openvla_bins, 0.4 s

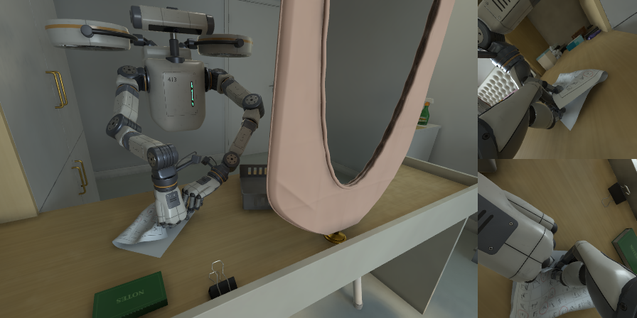R -209 184 679, -44 58 68, 55 78 -31, 0, tips 13 41 125, 18 51 126, 6 45 63, -11 43 56, -22 41 51. L -165 176 713, -30 95 6, 62 15 77, 0, tips 16 -46 122, 24 -50 126, 6 -49 125, -10 -43 56, -22 -42 51. Camera 438, 2 -93 -36

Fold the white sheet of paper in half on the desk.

129 130 128 128 128 128 1 128 128 128 128 128 128 128 128 128 128 128 128 128 128 128 138 120 126 123 126 133 0 128 128 128 128 128 128 128 128 128 128 128 128 128 128 128
